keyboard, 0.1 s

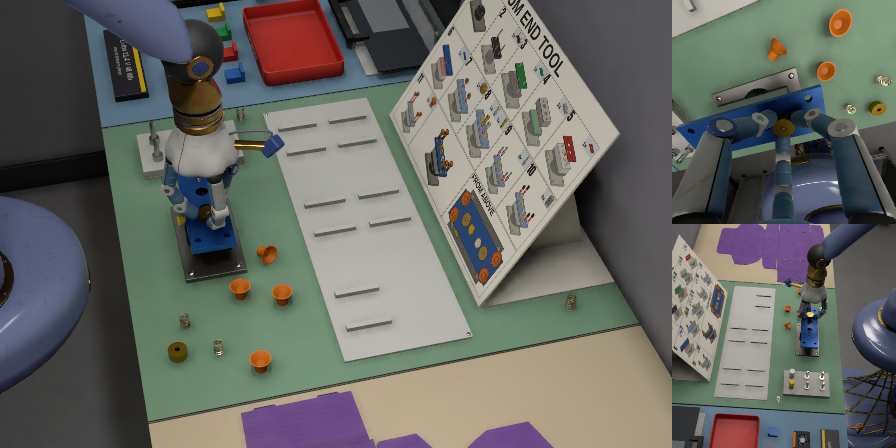R -170 997 1077, 0 100 0, -55 0 -83, 20, tips 0 -17 146, 14 9 146, -18 9 147. Base. Camera 1092, 0 69 73, 100 0 0

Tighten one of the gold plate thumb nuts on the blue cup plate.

> q12 z2 thumb 0 -2 0 middle -2 0 0
